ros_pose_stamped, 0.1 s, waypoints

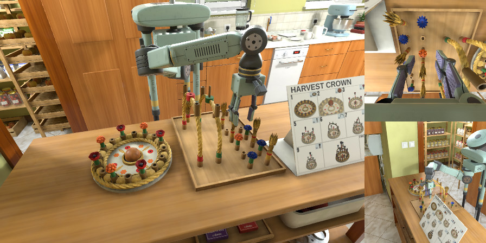R 735 113 169, 1 -1 -100, 0 -100 1, 49. Base. Camera 1245 -202 522, -82 17 -54, 23 97 -4
pose: {position: {x: 0.7348, y: 0.1130, z: 0.1691}, orientation: {x: 1.000, y: -0.002, z: 0.004, w: 0.003}}
gripper: {position: 0.0486}
base: {forward: 0.0000, left: 0.0000, turn_left: 0.000}

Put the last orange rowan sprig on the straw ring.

pose: {position: {x: 0.7153, y: 0.1175, z: 0.1391}, orientation: {x: 1.000, y: 0.000, z: 0.011, w: 0.025}}
gripper: {position: 0.0496}
base: {forward: -0.0002, left: 0.0003, turn_left: 0.001}
